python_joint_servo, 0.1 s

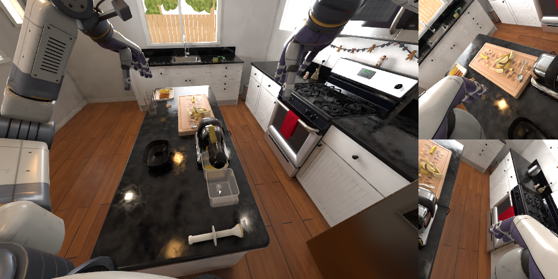R joints 123 31 -81 99 88 -97 68, 516 -81 476, 0 0 -100, 100 0 0, 96, tips 15 -12 123, 21 106 124, 4 106 125, -13 107 122, -28 104 102. L joints 88 56 -39 96 70 -108 28, 544 355 447, 0 0 -100, -100 0 0, 96, tips 15 12 123, 21 -106 124, 4 -106 125, -13 -107 122, -28 -104 102. Torso joints 830. Base. Camera 133 18 609, 72 17 -67, 23 -97 0
right.servo_j([2.146, 0.535, -1.421, 1.724, 1.529, -1.691, 1.183])
right.gripper.move(0.096)
right.move_thumb(0.015, -0.012, 0.123)
right.move_index(0.021, 0.106, 0.124)
right.move_middle(0.004, 0.106, 0.125)
right.move_ring(-0.013, 0.107, 0.122)
right.move_little(-0.028, 0.104, 0.102)
left.servo_j([1.542, 0.973, -0.688, 1.683, 1.230, -1.891, 0.491])
left.gripper.move(0.096)
left.move_thumb(0.015, 0.012, 0.123)
left.move_index(0.021, -0.106, 0.124)
left.move_middle(0.004, -0.106, 0.125)
left.move_ring(-0.013, -0.107, 0.122)
left.move_little(-0.028, -0.104, 0.102)
torso.move(0.830)
base.move(0.000, 0.000, 0.000)

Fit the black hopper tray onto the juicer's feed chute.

right.servo_j([2.145, 0.537, -1.421, 1.723, 1.529, -1.691, 1.180])
left.servo_j([1.543, 0.971, -0.689, 1.685, 1.228, -1.891, 0.493])
base.move(-0.020, 0.054, -0.114)
